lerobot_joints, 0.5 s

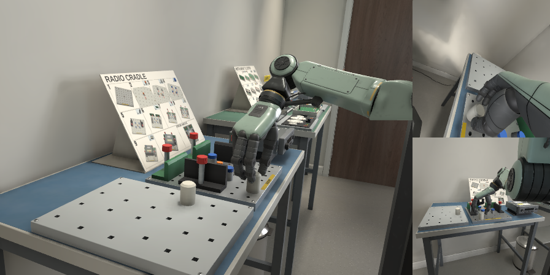R joints 71 -10 110 38 -98 -84, 292 -232 890, 1 0 -100, 94 33 1, 38, tips 19 27 149, 31 83 150, 8 84 149, -13 50 69. Torso joints 789. Base. Camera 737 384 1157, -44 -87 -24, -90 44 5
{"j1.pos": 71.0, "j2.pos": -10.2, "j3.pos": 110.2, "j4.pos": 38.0, "j5.pos": -98.0, "j6.pos": -84.3, "grip.pos": 33, "thumb_x.pos": 18.8, "thumb_y.pos": 26.8, "thumb_z.pos": 149.0, "index_x.pos": 31.1, "index_y.pos": 83.3, "index_z.pos": 150.2, "middle_x.pos": 8.5, "middle_y.pos": 84.3, "middle_z.pos": 149.4, "ring_x.pos": -13.4, "ring_y.pos": 50.4, "ring_z.pos": 69.5, "t1.pos": 789.4, "forward.pos": 0.0, "left.pos": 0.0, "turn_left.pos": 0.0}

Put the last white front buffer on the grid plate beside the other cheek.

{"j1.pos": 59.4, "j2.pos": -9.8, "j3.pos": 117.0, "j4.pos": 33.6, "j5.pos": -90.0, "j6.pos": -61.3, "grip.pos": 35, "thumb_x.pos": 19.8, "thumb_y.pos": 26.1, "thumb_z.pos": 149.0, "index_x.pos": 31.0, "index_y.pos": 85.9, "index_z.pos": 150.1, "middle_x.pos": 8.4, "middle_y.pos": 85.4, "middle_z.pos": 150.4, "ring_x.pos": -13.4, "ring_y.pos": 48.7, "ring_z.pos": 79.2, "t1.pos": 789.4, "forward.pos": -0.1, "left.pos": 0.0, "turn_left.pos": 0.0}
